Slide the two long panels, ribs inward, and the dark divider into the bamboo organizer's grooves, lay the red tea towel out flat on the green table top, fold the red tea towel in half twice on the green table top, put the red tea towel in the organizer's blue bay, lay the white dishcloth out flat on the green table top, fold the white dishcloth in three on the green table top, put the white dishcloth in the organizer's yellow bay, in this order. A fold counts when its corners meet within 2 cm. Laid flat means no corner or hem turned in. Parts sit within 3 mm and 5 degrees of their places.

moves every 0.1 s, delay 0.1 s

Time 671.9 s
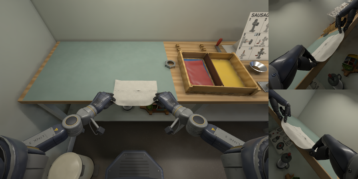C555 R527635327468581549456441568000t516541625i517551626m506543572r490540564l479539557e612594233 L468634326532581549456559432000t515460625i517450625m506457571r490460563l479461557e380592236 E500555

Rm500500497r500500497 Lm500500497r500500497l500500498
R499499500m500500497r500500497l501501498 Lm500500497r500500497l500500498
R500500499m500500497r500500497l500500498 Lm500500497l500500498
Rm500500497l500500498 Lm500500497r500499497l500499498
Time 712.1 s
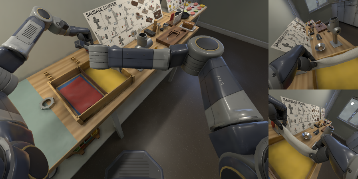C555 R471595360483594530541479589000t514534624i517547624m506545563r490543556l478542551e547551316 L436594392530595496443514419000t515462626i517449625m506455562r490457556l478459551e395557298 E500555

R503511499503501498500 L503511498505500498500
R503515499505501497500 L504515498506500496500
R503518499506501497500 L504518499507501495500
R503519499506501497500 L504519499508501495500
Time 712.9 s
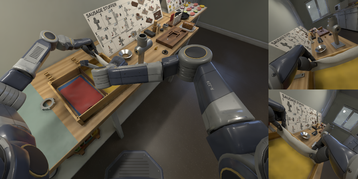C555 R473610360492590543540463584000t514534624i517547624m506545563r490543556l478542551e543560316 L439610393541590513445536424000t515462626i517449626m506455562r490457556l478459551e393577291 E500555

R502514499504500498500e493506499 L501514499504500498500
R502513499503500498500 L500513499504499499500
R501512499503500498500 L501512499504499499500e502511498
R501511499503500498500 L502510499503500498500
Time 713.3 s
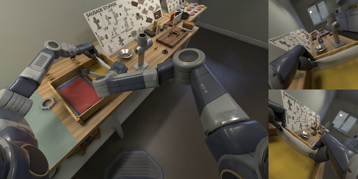C555 R474616360496587548539457581000t514534624i517547624m506545563r490543556l478542551e540562315 L439616393544588520447543427000t515462626i517449625m506455562r490457556l478459551e394582289 E500555

R501508499 L501508498502500499500
R501505500501501499500 L501504498
L501501499501500500500
hold
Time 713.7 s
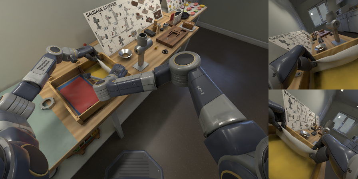C555 R474619361498587550539455580000t514534624i517547624m506545563r490543556l478542551e538564315 L439618393545587521448545428000t515462626i517449625m506455562r490457556l478459551e395584288 E500555

hold
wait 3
L502498499
hold
L501498498
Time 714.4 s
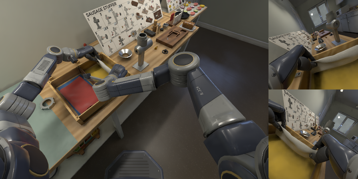C555 R474619361498587550539455580000t514534624i517547624m506545563r490543556l478542551e538564315 L439618393545587522448545428000t515462626i517449625m506455562r490457556l478459551e395584288 E500555

hold
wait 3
R500500498 L501500498
R499501496 L500500497
R498502494 L498501495
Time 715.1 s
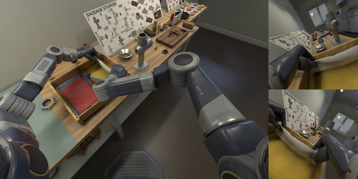C555 R473619360498587550539455580000t514534624i517547624m506545563r490543556l478542551e538564314 L439618393545587522448545428000t515462626i517449625m506455562r490457556l478459551e394584288 E500555

R497502493499500500500 L496502493500500501500
R496503493 L496503493
R496504493499500500500 L496503494499500501500
R496504494498500501500 L496504494498500502500
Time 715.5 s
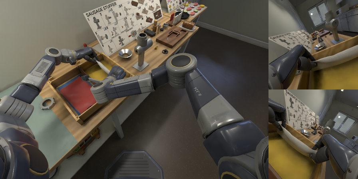C555 R471621358498587549539455581000t514534624i517547624m506545563r490543556l478542551e536566314 L437620391544587522448545427000t515462626i517449625m506455562r490457556l478459551e393585286 E500555

R496504494497500501500 L496505494498500502500
R497505494497500501500e496500499 L497505495498500503500
R497506495497500502500 L497505495497500503500
R497505495496500502500 L497504494497500503500
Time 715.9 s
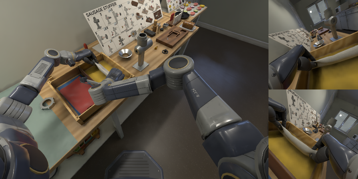C555 R469623356497589545539459582000t514534624i517547624m506545563r490543556l478542551e535566314 L435623389541589518446540426000t515462626i517449625m506455562r490457556l478459551e392585285 E500555

R497506495495500502500 L497505494497499503500
R497505495496501502500 L498504495497499503500
R497504496496501501500 L498504496496500503500
R498504496495500501500 L498504496496500504500
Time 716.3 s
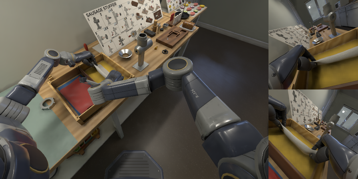C555 R468626354494592540541466584000t514534624i517547624m506545563r490543556l478542551e534568313 L433625387537592514445534424000t515462626i517449625m506455562r490457556l478459551e391583285 E500555

R499504496495500502500 L498503496497500504500
R499504497496500502500 L499503496497500503500e498492504
R498504497496500501500 L499504497497500503500
R499503497497500501500 L499502498498500503500
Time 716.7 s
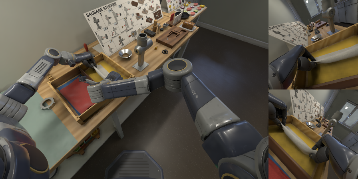C555 R466628352492594532542474587000t514534624i517547624m506545563r490543556l478542551e534569313 L432628385532594509444526422000t515462626i517449625m506455562r490457556l478459551e390580286 E500555

R500501498498500501500 L500501498
L501500498499500501500
R501500499
L501499499500500500500
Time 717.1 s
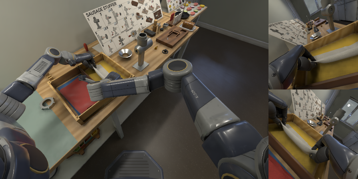C555 R466629352492595530542476587000t514534624i517547624m506545563r490543556l478542551e534569313 L431628385530595507443524421000t515462626i517449625m506455562r490457556l478459551e390579286 E500555

hold
hold
Rt505531487i506473484m500500501r500500501 L501499498t504465484i506530483m500500501r500500501
R500499498498500501500t504520494i503486493m500499505r500499502l501498502 L500499498498500501500t502478491i503518492m500501505r500502503l500500503
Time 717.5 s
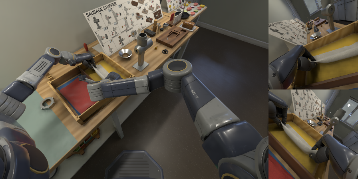C555 R466629352492595530542476587000t514534624i517547624m506545563r490543556l478542551e534569313 L431628385530595507443524421000t515462626i517449626m506455563r490457556l478459551e390579286 E500555

R499499497496500502500t502502499i498512501m500499509r500498505l500499504 L499499497496500503500t500501498i499492500m500502508r500501505l501502507
R499499497495500503500t502502500i499509501m500501507r500498508l500498505e503497501 L499498497496500504500t500499499i499496500m500500506r500502505l500501505
R499498497494500503500t502492500i498517500m500500506r500499507 L498497496495500504500t499509499i497488499m500500506r500501504l500501503
R499497496493500503500t501495501i499509500m500500502l500500502 L497497496493500505500t500505500i498493500m500500502r500500502l500500502
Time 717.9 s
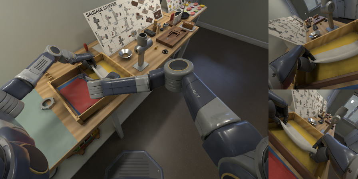C555 R465629351488597523543484589002t515535624i516558625m506545572r490540564l478539556e535569313 L430628384526597501442516420000t515463624i516443625m506456571r490459562l478460557e390576288 E500555

R498495496493500503500t500492501i499509500m500500502r500500502l500500502 L498495496494500505500t500510500i499490500m500500502r500500502
R498492497495500503500i500503500m500499501l501499502 L499493496495500504500t500504500i499497500m500500502r500500502l500500502
R499490498497500502500l501499502 L500490496t500505500i500496500r500501503
R499488498498500501500t500498500i500501500 L500487497499500501500r500500502
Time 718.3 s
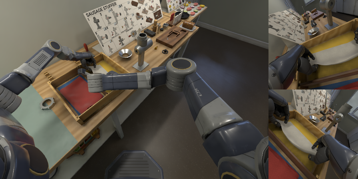C555 R463627350484598515544493590012t515527625i515566625m506544574r490540566l479539558e537568314 L429626382520598493442506419011t515472624i515435625m506456574r490460565l478460559e390571290 E500555

R500486498 L500486498l501501501
R500485498i500502500l500501501 L501485498499500500500t500502500i500498500
R500485497e500490502 L501484497
R500483495501500500500t500498499i500502500 L500481496501500500500t500502500i500498500e496491498
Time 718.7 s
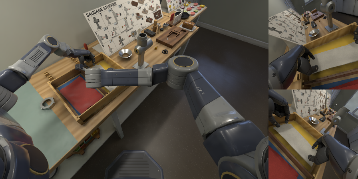C555 R463620349484598514544494590014t515526625i516568625m506543574r490540566l479539560e537564314 L429619382520598492442505419015t515474624i515433625m506456574r490459566l479461560e389568290 E500555

R501482494t500498500 L498480496502500499500
R500482493502500500500 L498481496502500499500
R501487495 L499487496501500499500
R501491497501500499500 L500492498
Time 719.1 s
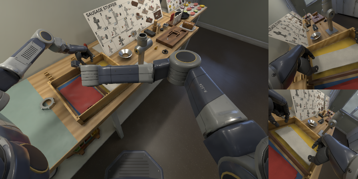C555 R463613347484597517544492590016t515524625i516569625m506543574r490540566l479539560e537561315 L428612380521598495442508419016t515475624i515431625m506456574r490459566l479461560e387565288 E500555

L500496499
hold
hold
hold
R503497497 Lt500501500i499499500
